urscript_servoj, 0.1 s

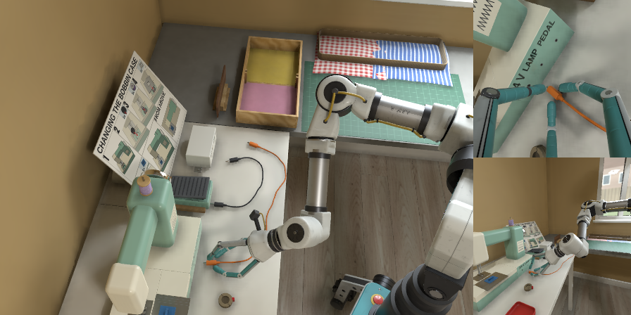R joints 99 -4 -127 110 21 -67 -63, 545 278 782, 66 39 -64, -56 -32 -77, 26, tips 0 -19 199, 18 9 199, -17 9 199. Torso joints 255. Base. Camera 198 714 1982, 33 -51 -79, -84 -55 1
servoj([1.7209, -0.0716, -2.2091, 1.9255, 0.3620, -1.1696, -1.0980])
rq_move(217)
set_thumb([0.000, -0.019, 0.199])
set_index([0.018, 0.009, 0.199])
set_middle([-0.017, 0.009, 0.199])
set_torso([0.255])
set_base([0.000, 0.000, 0.0000])

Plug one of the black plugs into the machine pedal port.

servoj([1.7509, -0.0557, -2.1905, 1.9967, 0.3800, -1.2108, -1.0926])
rq_move(192)
set_thumb([0.000, -0.029, 0.200])
set_index([0.025, 0.014, 0.199])
set_middle([-0.025, 0.014, 0.199])
set_base([0.000, 0.000, 0.0004])
